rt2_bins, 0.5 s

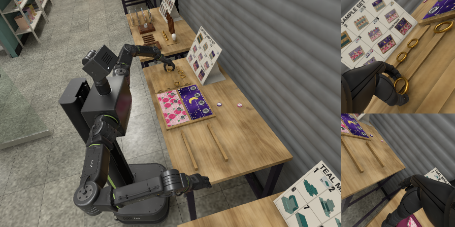R 470 -420 198, 0 0 -100, 82 57 0, 81, tips 13 -10 103, 18 89 104, 3 89 105, -11 90 102, -24 88 86. L 290 732 4, 2 0 -100, -100 -6 -2, 42, tips 12 -12 104, 20 -67 105, 5 -67 105, -8 -34 53, -18 -33 48. Base. Camera 499 -860 1065, -12 71 -70, 99 4 -13

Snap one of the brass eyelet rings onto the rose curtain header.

0 128 128 128 128 128 128 0 128 128 128 128 128 128 128 128 128 128 128 128 128 128 128 129 126 143 128 128 128 170 128 128 128 128 129 128 128 128 128 128 128 128 128 128 128 128 128 128
